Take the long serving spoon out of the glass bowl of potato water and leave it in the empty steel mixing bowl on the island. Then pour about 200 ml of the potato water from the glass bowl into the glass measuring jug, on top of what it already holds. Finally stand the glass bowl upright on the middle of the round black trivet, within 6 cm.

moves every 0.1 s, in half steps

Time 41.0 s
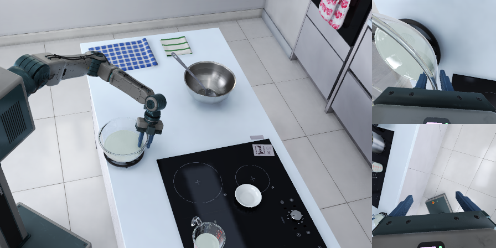C548 R390806369534594498429524434110e284731362 L483882554479591463595527513040e422831628

hold
hold
L500494500501500497500
L503490501505500496500
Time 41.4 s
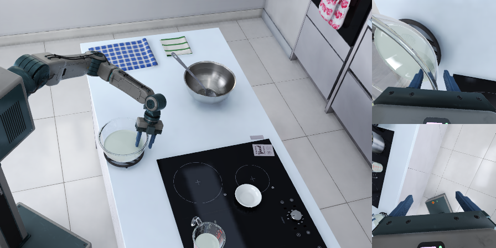C548 R390806370534594498429524434110e284731362 L483882554479590463595528513049e422831628

L506474504
L511452508505500496500
L515428513
L519408515
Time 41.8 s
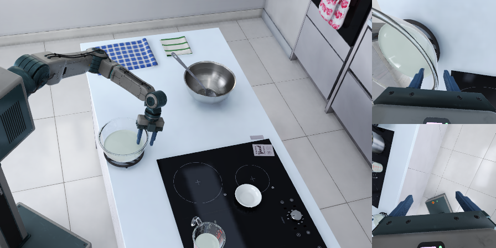C548 R390806369534594498429524434110e284731362 L485877554481592465596525514049e424826630

L518396509500500500500
L515390495
L511394481
L505402469
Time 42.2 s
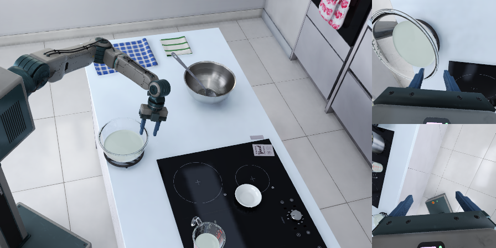C548 R390806370534594498429524434110e284731362 L488862555481592465596525514049e429815633

L502420468
L499440471
L498460481
hold
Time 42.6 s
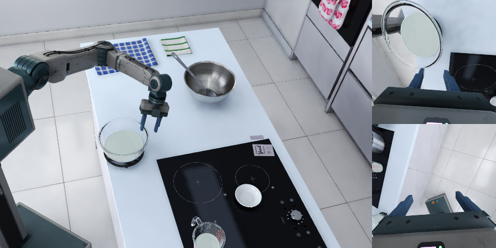C548 R390806369534594498429524434110e284731362 L489850550481592465596525514049e433817629

hold
hold
hold
hold
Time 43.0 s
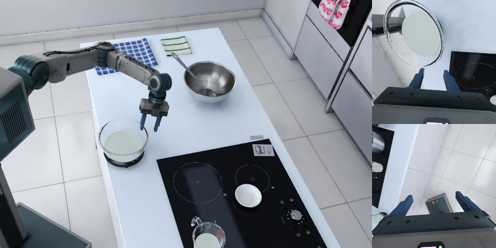C548 R390806370534594498429524434110e284731362 L488848550481592465596525514049e434818629

hold
hold
L501498502
L503500501
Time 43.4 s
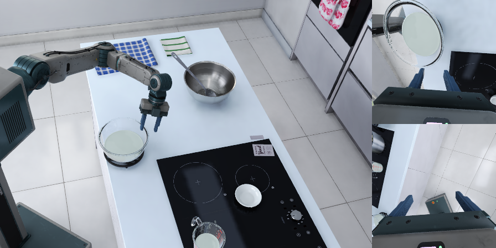C548 R390806369534594498429524434110e284731362 L489848550481592465596525514049e434818629

hold
hold
L498500501
hold
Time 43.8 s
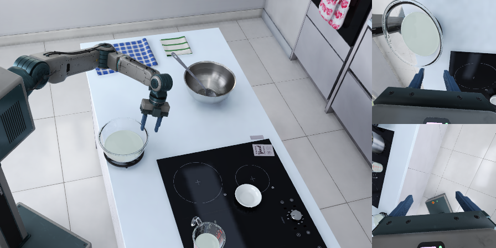C548 R390806369534594498429524434110e284731362 L489848549481592465596525514049e434819628

hold
hold
hold
hold
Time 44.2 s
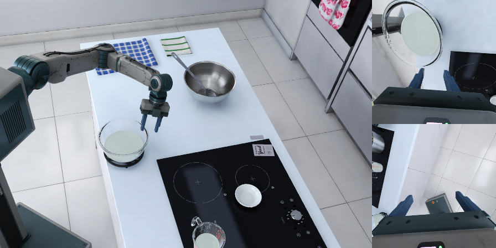C548 R390806370534594498429524434110e284731362 L489849549481592465596525514049e434819628

hold
hold
hold
hold
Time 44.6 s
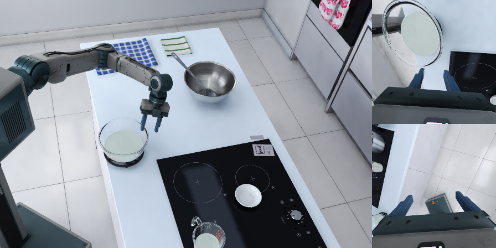C548 R390806369534594498429524434110e284731362 L489849549481592465596525514049e434819628

hold
hold
hold
hold
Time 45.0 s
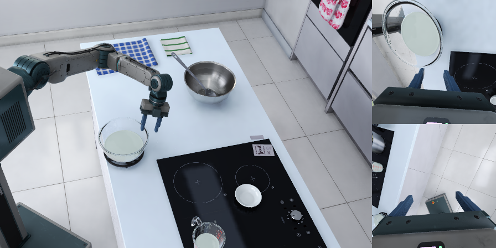C548 R390806370534594498429524434110e284731362 L489849549481592465596525514049e434819628

done
